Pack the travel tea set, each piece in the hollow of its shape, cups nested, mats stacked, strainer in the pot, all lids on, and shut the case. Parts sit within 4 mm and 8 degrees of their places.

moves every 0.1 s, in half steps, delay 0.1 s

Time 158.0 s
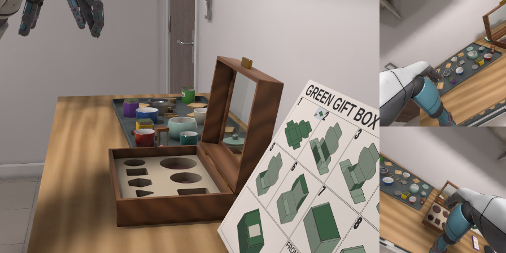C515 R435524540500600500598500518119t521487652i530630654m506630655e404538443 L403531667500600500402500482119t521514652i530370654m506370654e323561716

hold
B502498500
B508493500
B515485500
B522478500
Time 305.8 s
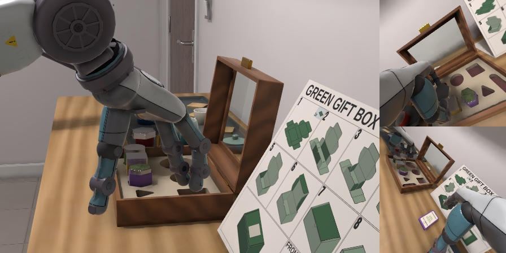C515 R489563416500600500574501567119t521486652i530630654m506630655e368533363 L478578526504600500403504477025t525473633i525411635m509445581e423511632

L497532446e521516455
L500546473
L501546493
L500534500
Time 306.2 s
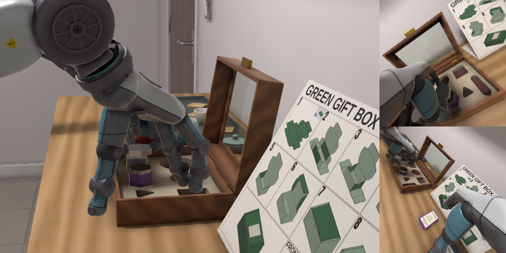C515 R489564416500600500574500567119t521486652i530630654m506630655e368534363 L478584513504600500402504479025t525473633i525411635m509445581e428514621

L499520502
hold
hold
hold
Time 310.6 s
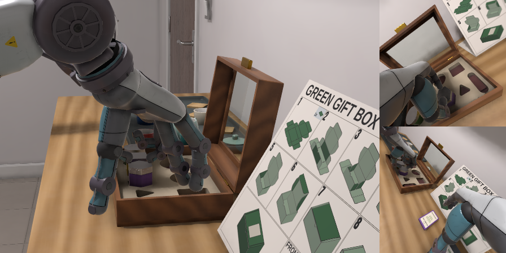C515 R489563416500600500574500567119t521486652i530630654m506630655e368535363 L478587512499600500402499482013t524466634i526422635m509445593e429517621

Lt500496500i500505500
Lt500496500i500505500
Lt500496500i501505500
L500504500t500496500i501505500
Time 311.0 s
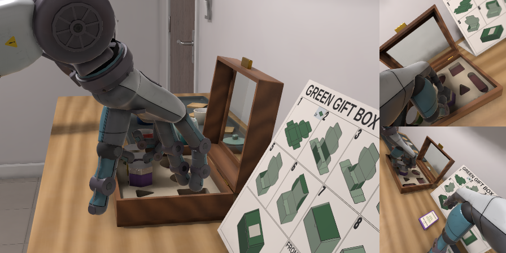C515 R489563416500600500574500567119t521486652i530630654m506630655e368535363 L478587512499600500402499482005t524462634i527428636m509445593e429517621

L500506500t500495500i501505500
L500506500t500495500i500504500
L500506500t500495500
L498506499t500495499
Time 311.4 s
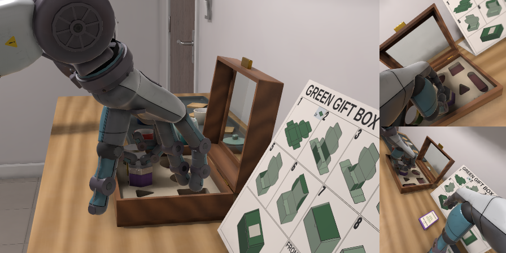C515 R489563416500600500574500567119t521486652i530630654m506630655e368535363 L478588512499600500402499482000t524457634i528434636m509445593e429518621

L498506499t500495499
L500508500t500495499
L500508500t500500499
L500510500t500498498i500503499m500500499
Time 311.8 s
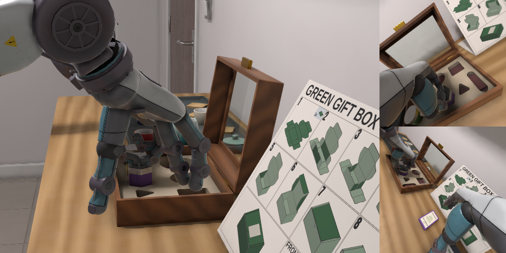C515 R489563416500600500574500567119t521486652i530630654m506630655e368535363 L478589512500600500402500482000t524452633i528435635m509445593e429518621

L500512500t501495497i501506498m500501496
L500514500t501492496i501507496
L498514499i501507497m500500496
L496516499m500500496
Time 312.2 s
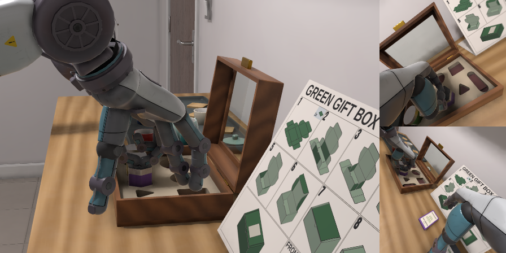C515 R489563416500600500574500567119t521486652i530630654m506630655e368535363 L478589512500600499402500482000t524452632i528437634m509446589e429519621

L496518499m500500496
L498520499m500500496
L498522499m500500496
L500502500502500501500m500500496
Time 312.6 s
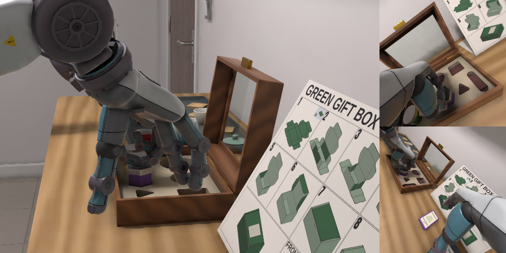C515 R489563417500600500574500567119t521486652i530630654m506630655e368535363 L478589512500600499402500482000t524451632i528437633m509446585e429519621

Lm500500496
Lm500499497
Lt501492497
Lm500499499
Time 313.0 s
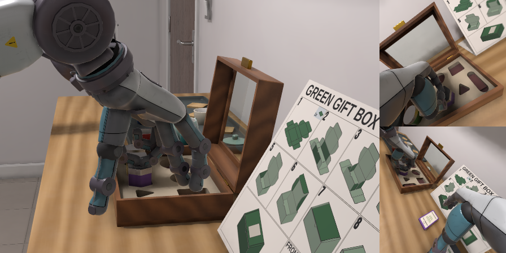C515 R489563416500600500574500567119t521486652i530630654m506630655e368535363 L478589512500600499402500482000t524452632i528437634m509445580e429519621

hold
L498498499t502493497i501505498
L500482500t501496498i500500499m500501505
L500462503t501499500i500497500m500501511
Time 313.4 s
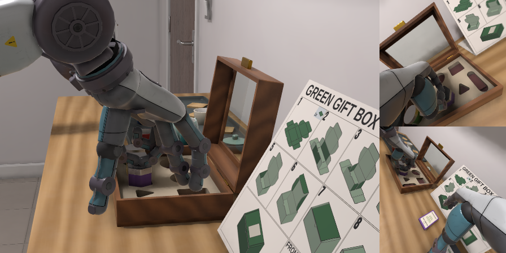C515 R489563416500600500574500567119t521486652i530630654m506630655e368535363 L478589512500600500402500482000t524451633i528437635m509444579e429519621

L501448511500502500500t501504501i499491501m500499510e491470511
L502450525500504500500t500502501i499495501m500500508
L506466548500508500500t500505500i499494500m500500505
L509486569502510501500t500502500i500498500e470494567
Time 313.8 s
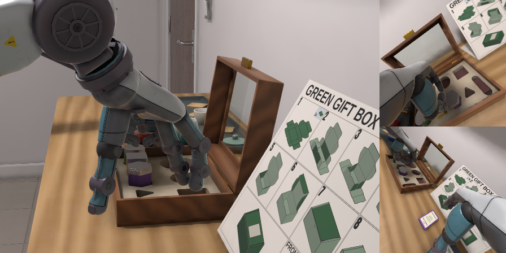C515 R489563416500600500574500567119t521486652i530630654m506630655e368534363 L479578516500600500401500484000t524454633i527429635m509445591e427514624

L511494579500510500500t500505500i499495500
L509496580499512502500t500502500i500498500
L508498579499512502500t500505500i499496500e458506575
L509496577500510500500t500502500i500499500
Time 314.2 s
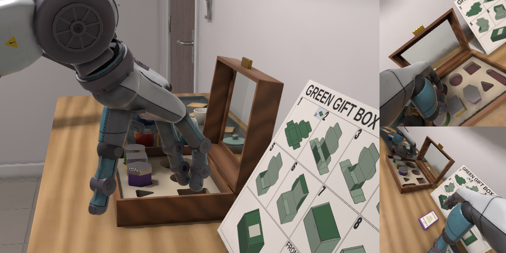C515 R489563416500600500574500567119t521486652i530630654m506630655e368534363 L481577533500600500400500493002t524458633i527425635m509445593e420514640

L509496577500510500500t500505500i499496500
L508496579500512500500t500502500i500498500e452506567
L507498580500512500500t500505500i499495500
L507496580500510500500t500502500i500498500
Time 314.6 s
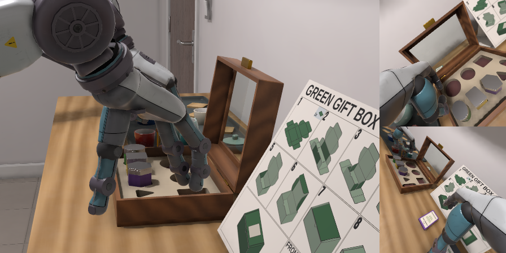C515 R489563416500600500574500567119t521486652i530630654m506630655e368535363 L483576550500600500400500501008t524462633i526422635m509445593e410516655

L508496582499510502500t500504500i499496500e448510559
Re500496500 L509498577499510502500t500502500i500498500
L509498569500510500500t500505500i499495500e455502543
Re503508500 L505504555500508500500t500502500i500498500
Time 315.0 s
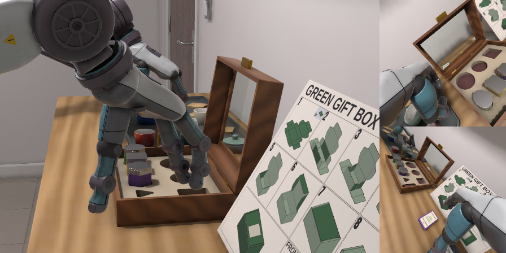C515 R489563416500600500574500567119t521486652i530630654m506630655e368534363 L484576567500600500400500509014t524466633i526418635m509445593e399518668

L505492539500506500500t500505500i499496500
L502496525t500507501i499494500
L499506513t500510503i499491502
Lt498510509i498492507
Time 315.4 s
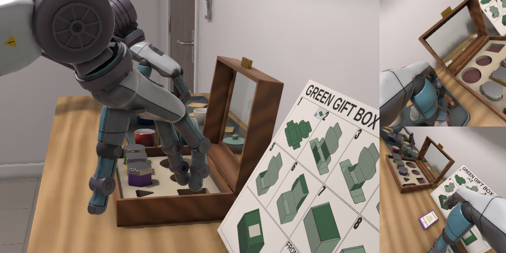C515 R489563416500600500574500567119t521486652i530630654m506630655e368535363 L485575575499600500401499513024t524472634i525411635m509445593e393518673

L503500500t497510513i497489513
Lt498509514i498494514
Lt499507510
Li499497505
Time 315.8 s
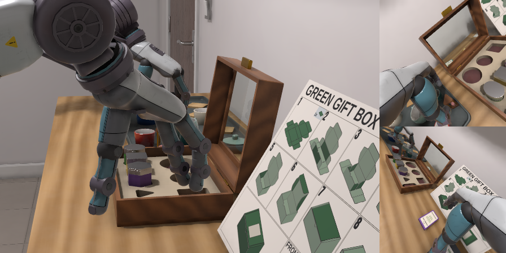C515 R489563416500600500574500567119t521486652i530630654m506630655e368535363 L485575575499600500401499513043t521486649i522399651m509445593e393518674

Li500495502
Lt501506502i501490503m499499514
Lt503515502i505485502m498486539
Lt502521500i506479500m497450556
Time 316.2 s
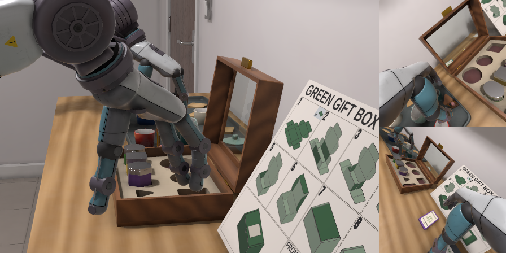C515 R489563416500600500574500567119t521486652i530630654m506630655e368535363 L485575575499600500401499513053t522491653i522391655m508446602e393518674

Lt499519498i507486499m498435545
Li504490498m499448519
Lm500473502
Lm500485499
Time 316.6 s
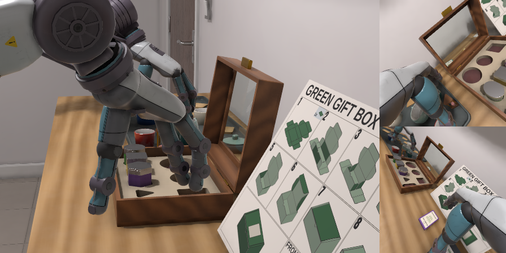C515 R489563416500600500574500567119t521486652i530630654m506630655e368535363 L485575575499600500401499513116t521513652i529372654m506381655e393518674

Lm500491500
Lt500497501i500506501m500502500
L500502500t500495501m500505500
L500506500t500492501i500507501m500508500
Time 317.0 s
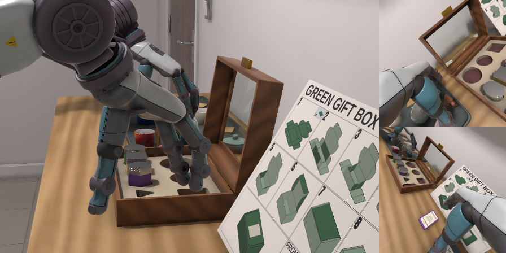C515 R489563416500600500574500567119t521486652i530630654m506630655e368535363 L485575575499600500401499513118t521512652i529375655m506374654e393518674

L500508500t500490500i500507500m500508500
L500508500t500490500i500509500m500510500
L500508500t500490500i501510500m500510500
L499508502t500490500i501510500m500510500
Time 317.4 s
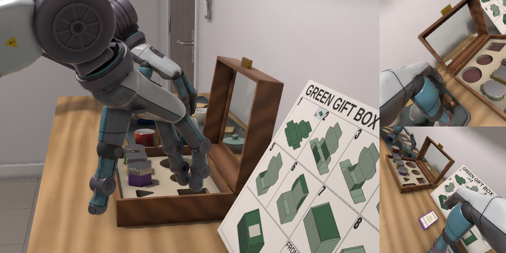C515 R489563416500600500574500567119t521486652i530630654m506630655e368535363 L485577575499600500401499513095t522499653i529385655m506384654e393519674

L499506502t500489500i500511500m500511500
L500506500t500488500i500511500m500511500
L500508500t500489500i500510500m500511500
L500508500t500490500i500510500m500511500
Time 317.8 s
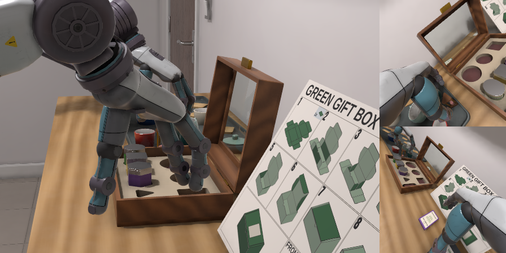C515 R489563416500600500574500567119t521486652i530630654m506630655e368535363 L485579575499600500401499513067t522486653i530399655m506398655e393519674

L500506500t500491500i500505500m500505500
L500504500t500498500i500505500m500505500
Lt500498500i500504500m500504500
L500502500t500501500i500501500m500501500
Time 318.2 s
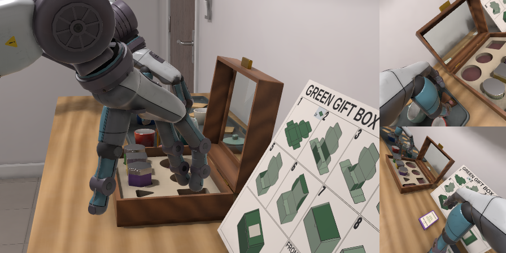C515 R489563416500600500574500567119t521486652i530630654m506630655e368535363 L485580575499600500401499513051t522478653i530407655m506407655e393520674

Lt500496499i500503499m500501499
Lt500499500i500501500m500501500
Lm500501500
Lt500496500i500503500m500502500
Lt500499500i500500499m500501500
Lt500499500i500499500
